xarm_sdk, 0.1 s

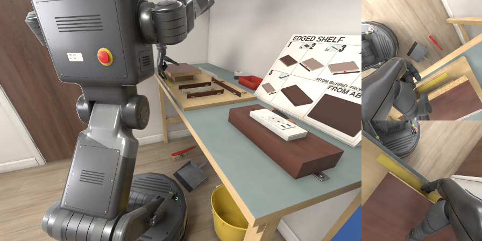R 483 -84 922, 33 -58 -75, -36 65 -66, 96, tips 15 -12 123, 24 104 125, 6 107 125, -10 40 66, -21 39 60. L 501 83 980, 50 -78 -38, 18 -33 93, 17, tips 17 -24 106, 17 -70 108, 7 -43 74, -10 -41 66, -22 -39 60. Base. Camera -518 -374 1147, 85 20 -49, 21 -98 -3
right.set_servo_cartesian([483.4, -84.1, 921.9, -138.3, 0.3, -150.8])
right.set_gripper_position(850)
right.move_thumb(15.1, -12.2, 123.0)
right.move_index(23.6, 104.0, 124.9)
right.move_middle(5.7, 107.1, 125.0)
right.move_ring(-9.7, 40.2, 65.9)
right.move_little(-21.3, 38.6, 59.9)
left.set_servo_cartesian([501.1, 83.2, 980.4, 112.2, -1.4, 32.1])
left.set_gripper_position(154)
left.move_thumb(17.0, -23.9, 106.1)
left.move_index(17.0, -69.5, 107.9)
left.move_middle(6.5, -43.0, 73.8)
left.move_ring(-10.0, -40.7, 66.1)
left.move_little(-21.5, -38.9, 59.5)
base.move(0.0, 0.0, 0.0)

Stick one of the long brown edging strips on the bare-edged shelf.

right.set_servo_cartesian([453.9, -101.4, 921.0, -138.1, -0.1, -150.8])
right.move_thumb(15.2, -12.2, 123.0)
right.move_index(23.8, 105.9, 124.9)
right.move_middle(7.5, 111.1, 125.1)
right.move_ring(-9.8, 40.2, 65.6)
right.move_little(-21.1, 38.6, 60.0)
left.set_servo_cartesian([501.3, 83.3, 980.3, 112.2, -1.4, 32.1])
left.set_gripper_position(156)
left.move_thumb(17.1, -23.6, 106.2)
left.move_index(17.0, -69.6, 107.9)
left.move_middle(6.5, -43.0, 73.9)
left.move_ring(-10.0, -40.7, 66.3)
left.move_little(-21.3, -39.0, 58.9)
base.move(0.1, 0.1, 0.0)
